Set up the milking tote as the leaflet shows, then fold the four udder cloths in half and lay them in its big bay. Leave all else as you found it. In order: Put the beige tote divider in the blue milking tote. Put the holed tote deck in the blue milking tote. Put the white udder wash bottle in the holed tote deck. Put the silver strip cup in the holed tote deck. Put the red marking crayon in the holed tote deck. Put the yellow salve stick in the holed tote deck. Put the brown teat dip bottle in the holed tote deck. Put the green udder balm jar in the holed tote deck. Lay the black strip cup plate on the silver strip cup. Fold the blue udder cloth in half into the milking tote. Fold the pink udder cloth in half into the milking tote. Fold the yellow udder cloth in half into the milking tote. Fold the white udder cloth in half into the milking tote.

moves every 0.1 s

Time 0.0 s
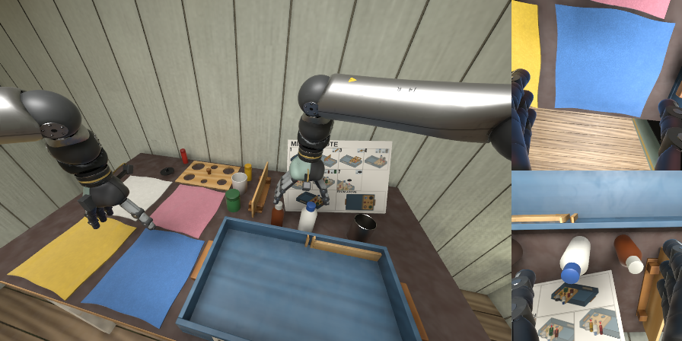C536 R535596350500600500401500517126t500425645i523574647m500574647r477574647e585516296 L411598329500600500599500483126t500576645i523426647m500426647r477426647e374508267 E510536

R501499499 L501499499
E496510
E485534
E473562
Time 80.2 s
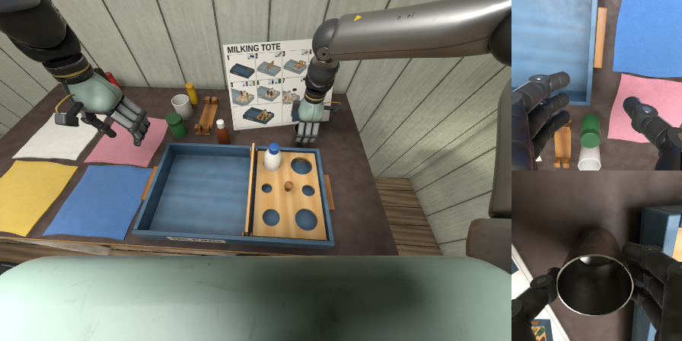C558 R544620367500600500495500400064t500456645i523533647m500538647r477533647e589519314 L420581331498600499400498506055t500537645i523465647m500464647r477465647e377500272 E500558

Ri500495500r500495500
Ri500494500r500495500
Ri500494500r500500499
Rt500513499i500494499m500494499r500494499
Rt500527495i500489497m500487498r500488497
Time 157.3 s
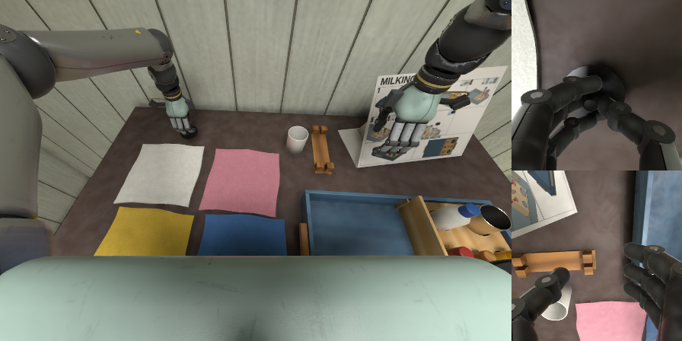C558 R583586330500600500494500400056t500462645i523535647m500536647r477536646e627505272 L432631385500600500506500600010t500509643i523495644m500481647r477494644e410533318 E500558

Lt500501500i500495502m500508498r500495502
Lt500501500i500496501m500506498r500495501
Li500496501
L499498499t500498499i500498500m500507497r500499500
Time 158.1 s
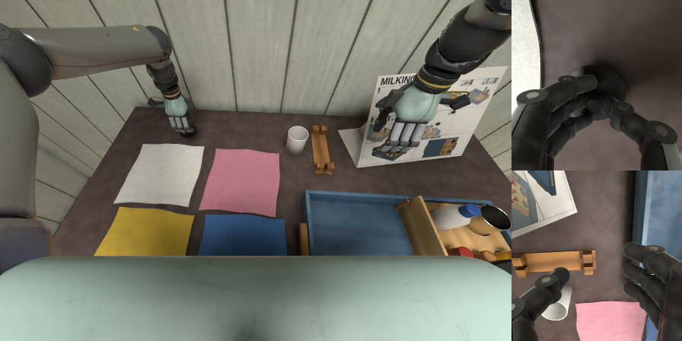C558 R583586330500600500494500400056t500462645i523535647m500536647r477536646e628505272 L432629384500600500506500600011t500511644i523491645m500483647r477490645e409531317 E500558

L501490499t500492497
L501490499t500495498m500510497
L500491499t500498500i500499501m500508498r500498501
L500492498t500499500i500498501r500497501
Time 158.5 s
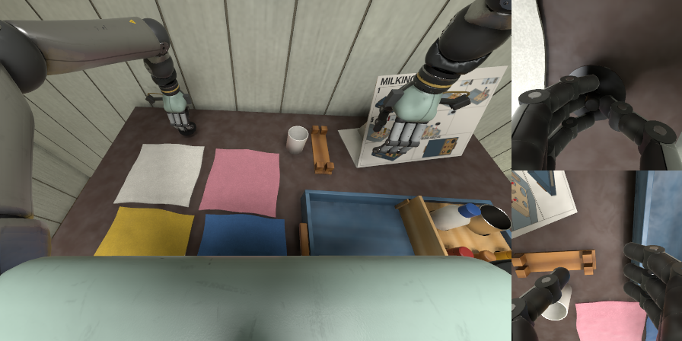C558 R583586330500600500494500400056t500462645i523535647m500536647r477536646e627505272 L432625385500600500506500600011t500511644i523493645m500482648r477492645e409529317 E500558

L499494499t500500501i500497501m500507498
L499497499m500506498r500497501
Lt500500499i500498501m500505498
Li500498501
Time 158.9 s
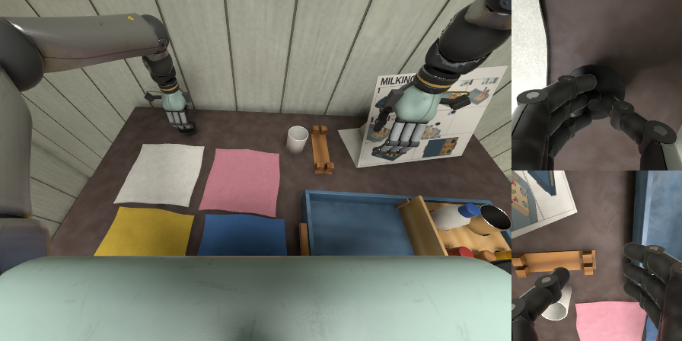C558 R583586330500600500494500400056t500462645i523535647m500536647r477536646e627505272 L432624385500600500506500600012t500514645i523490646m500483647r477489646e409529317 E500558

Lt500499499
Lt500497499
L500498498t500491497i500503499m500508498r500503499
L500496498t500483492i500508497m500512496r500507497
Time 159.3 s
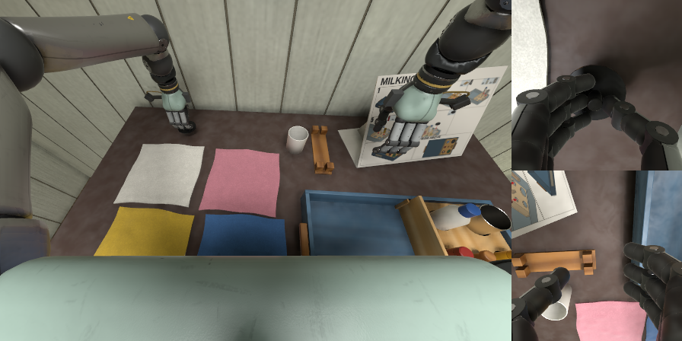C558 R583586330500600500494500400056t500462645i523535647m500536647r477536646e627505272 L432624384500600500506500600012t500513645i523489646m500484647r477488646e409529317 E500558

L499494498t500478488i500511495m500516494r500511495
L498492498t500481490i500508496r500508496
L499489497t500486494i500504499m500520493r500504499
L501484496t500491497i500500501m500522492r500500501
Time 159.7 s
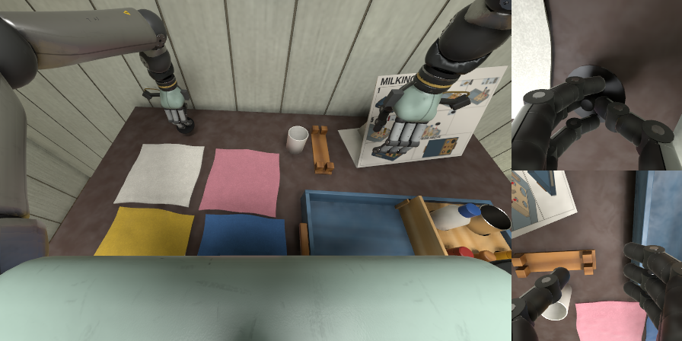C558 R583586330500600500494500400056t500462645i523535647m500536647r477536646e628505272 L432620384500600501506499600009t500506642i523499642m500479649r477498642e408527316 E500558

L502477494t500493497i500499501m500521492r500498501
L502471493t500495498i500498501m500517494r500498501
L503467491t500497499i500497501m500515495r500497502
L504467490t500499500i500496502m500514495r500496502
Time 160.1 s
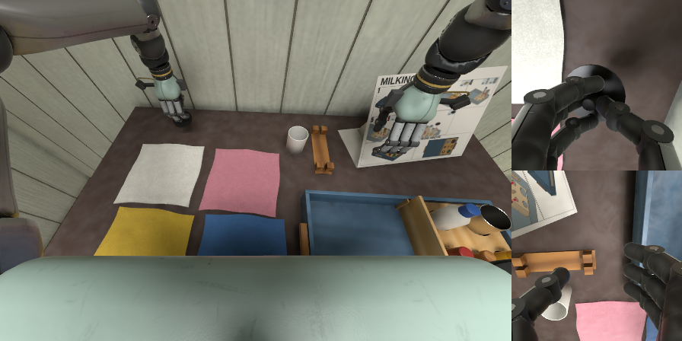C558 R583586330500600500494500400056t500462645i523535647m500536647r477536646e627505272 L433609382500600501506499600010t500508643i523497643m500480648r477496643e407521313 E500558

L506467490t500499500i500496502m500513496r500496502e505476493
L509469489t500499499i500496501m500511496r500496501e508474493
L516471486t500499500i500497501e508477494
L523476483m500509497e510479494
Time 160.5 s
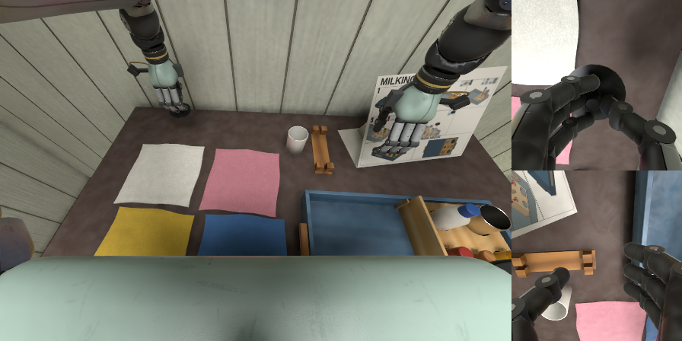C558 R583586330500600500494500400056t500462645i523535647m500536647r477536646e627505272 L438596377500600501506499600011t500512645i523493645m500483648r477492645e408510309 E500558

L530483481t500496498m500511496e510484496
L535489479t500493497i500501500m500511496r500501500e510490499
L537494479e513488499
L537497479t500492497i500502499m500511496r500502500e515489500
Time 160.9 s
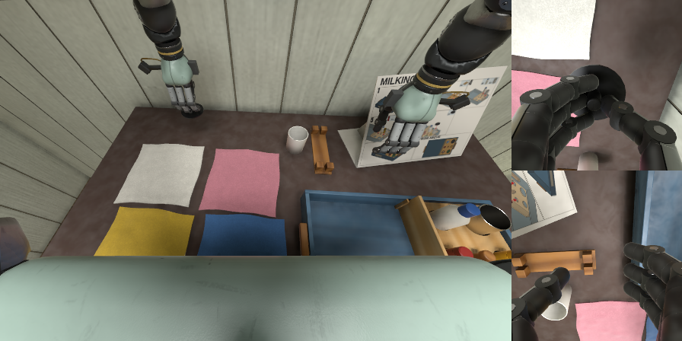C558 R583586330500600500494500400056t500462645i523535647m500536647r477536646e627505272 L452591369500600501506499600011t500512645i523493645m500483647r477492645e411503307 E500558

L538498479m500512496
L539497480
L539498480
L539498479t500493498m500510497
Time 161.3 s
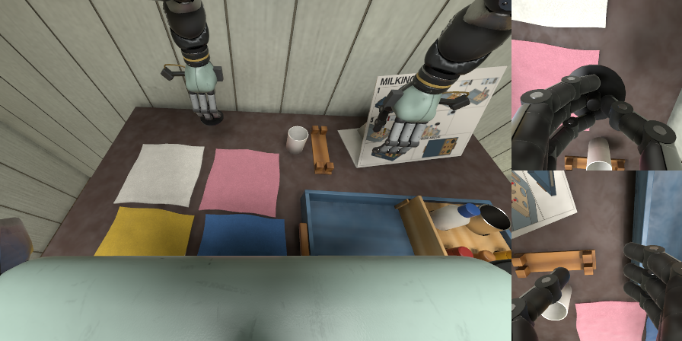C558 R583586330500600500494500400056t500462645i523535647m500536647r477536646e627505272 L470590360500600501506499600011t500512645i523494645m500483647r477493645e417501308 E500558

L538499480t500494498i500499501r500499500
L538499480t500495498e524493502
L537498480t500496498m500509496e527489499
L537497480t500497499i500499500m500509497r500498500e527492500
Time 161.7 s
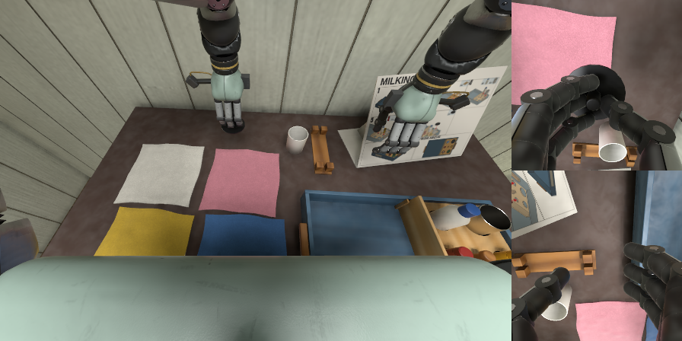C558 R583586330500600500494500400056t500462645i523535647m500536647r477536646e627505272 L486590352500600501506499600011t500512645i523493646m500483648r477492645e427498309 E500558

L537498480t500497499i500499500m500508497
L537498481m500510497
L537498481t500494498r500501500
L537498481t500493497i500501499m500511496
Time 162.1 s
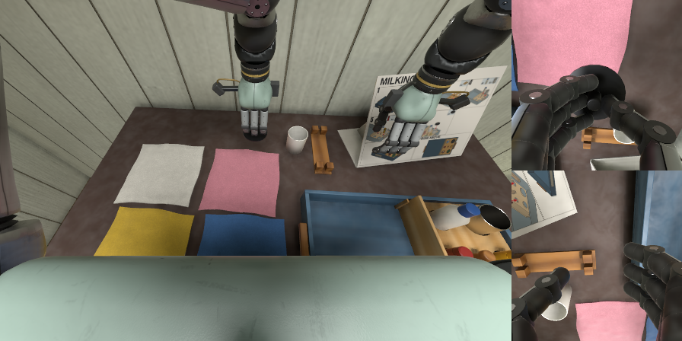C558 R583586330500600500494500400056t500462645i523535647m500536647r477536646e627505272 L503589344500600501506499600011t500513645i523492646m500484647r477491645e438497310 E500558

L537498480
L534497480i500501500
L526497485
L518497490
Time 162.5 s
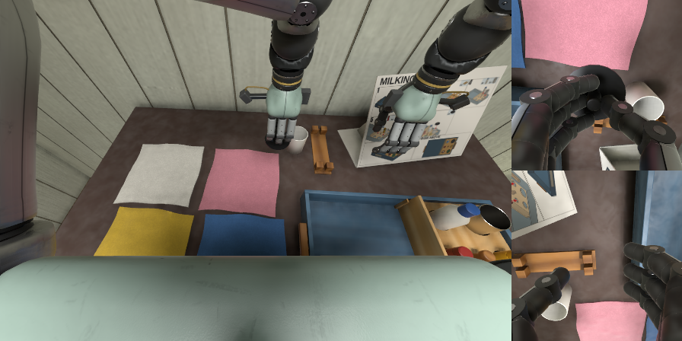C558 R583586330500600500494500400056t500462645i523535647m500536647r477536646e627505273 L518588336500600501506499600011t500512645i523493645m500483647r477492645e449498310 E500558

L507498495
L501499498m500509497
hold
Lt500495498
